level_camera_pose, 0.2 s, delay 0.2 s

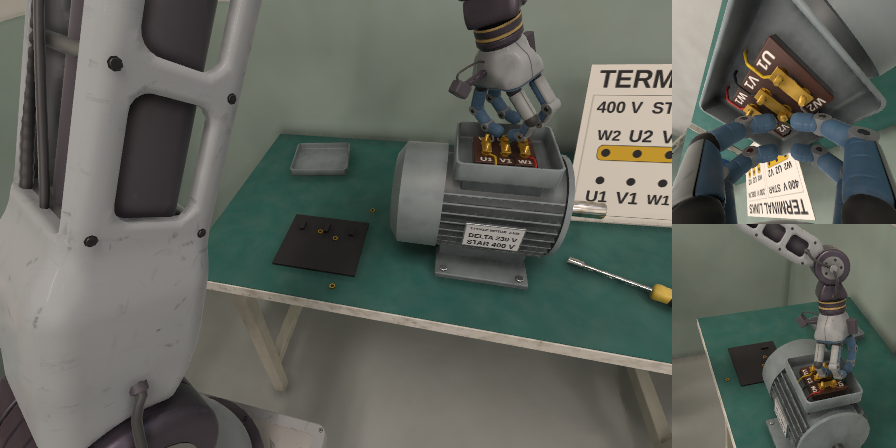R 269 300 521, 37 93 -4, -42 21 88, 13, tips 18 -15 131, 18 14 131, -18 14 130, -18 -14 130. Base. Camera 535, -5 68 73, 100 7 0
R567575380537593496458521588013t500500500i500500500m500500500r500500500 B500500500

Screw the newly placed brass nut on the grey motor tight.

R566576382537593507433521571013
